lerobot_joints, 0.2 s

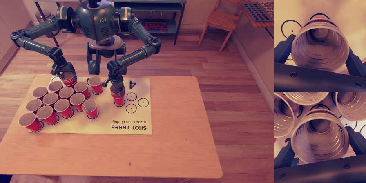R joints 89 49 -89 116 -90 90 -113, 405 -182 156, 0 0 -100, 0 -100 0, 92. L joints 88 36 -88 89 89 -91 -2, 508 166 155, 0 0 -100, -82 -57 0, 92. Torso joints 330. Base. Camera 1108 296 975, -58 0 -81, -1 100 1
{"right_j1.pos": 89.4, "right_j2.pos": 49.1, "right_j3.pos": -89.4, "right_j4.pos": 115.9, "right_j5.pos": -90.2, "right_j6.pos": 90.2, "right_j7.pos": -113.5, "right_grip.pos": 84, "left_j1.pos": 88.4, "left_j2.pos": 35.8, "left_j3.pos": -88.0, "left_j4.pos": 89.0, "left_j5.pos": 88.9, "left_j6.pos": -91.2, "left_j7.pos": -2.0, "left_grip.pos": 84, "t1.pos": 330.1, "forward.pos": 0.0, "left.pos": 0.0, "turn_left.pos": 0.0}

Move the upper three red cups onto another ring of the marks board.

{"right_j1.pos": 92.1, "right_j2.pos": 48.9, "right_j3.pos": -88.6, "right_j4.pos": 115.7, "right_j5.pos": -87.4, "right_j6.pos": 91.9, "right_j7.pos": -113.3, "right_grip.pos": 83, "left_j1.pos": 90.4, "left_j2.pos": 35.8, "left_j3.pos": -87.8, "left_j4.pos": 88.9, "left_j5.pos": 90.5, "left_j6.pos": -92.7, "left_j7.pos": -2.0, "left_grip.pos": 83, "t1.pos": 331.6, "forward.pos": 0.0, "left.pos": 0.1, "turn_left.pos": 0.0}
